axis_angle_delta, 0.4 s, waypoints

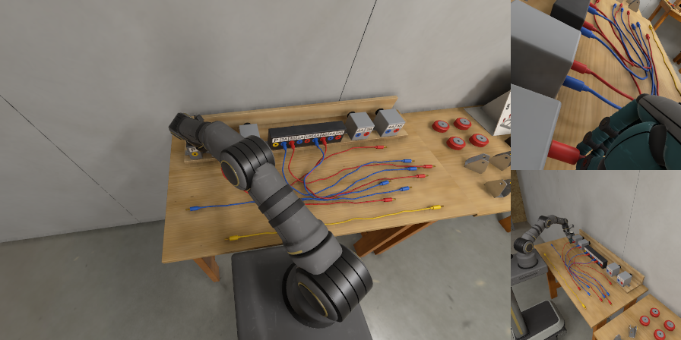R 530 183 906, 24 0 -97, -38 -92 -9, 0, tips 12 32 104, 20 44 106, 5 44 105. Base. Head -9 55. Camera 8 148 1553, 57 -9 -82, -15 -99 0

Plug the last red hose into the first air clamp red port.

position: 1.8 -0.1 -0.1; rotation: 0.13 -0.88 0.46 0.4; thumb: 0.6 3.4 -1.9; index: -0.5 -1.8 -0.9; middle: -0.2 -1.5 -1.0
base: 0.0 0.0 0.0
head: 0.1 0.0
